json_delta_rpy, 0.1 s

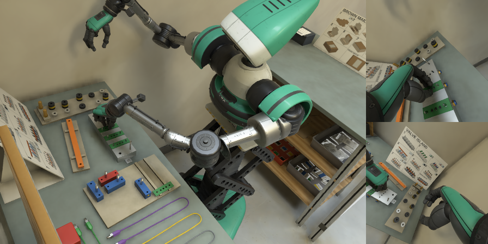R 447 -428 1123, 1 1 -100, 99 10 1, 30, tips 15 24 124, 24 69 125, 6 69 125, -10 40 66, -21 39 59. L 487 -211 897, 1 0 -100, -19 98 0, 7, tips 15 -35 125, 24 -55 125, 6 -60 126, -9 -41 60, -21 -41 53. Base. Camera 800 638 1801, -46 -57 -68, -85 50 16

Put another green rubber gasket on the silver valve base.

{"left": {"position": {"x": 0.0, "y": -0.2, "z": 1.0}, "grip": 0.00, "thumb": {"thumb_x": -0.3, "thumb_y": 2.9, "thumb_z": 0.7}, "index": {"index_x": -0.3, "index_y": -2.4, "index_z": 0.5}, "ring": {"ring_x": -0.9, "ring_y": 0.1, "ring_z": 1.1}, "little": {"little_x": -0.3, "little_y": 0.0, "little_z": 1.2}}}
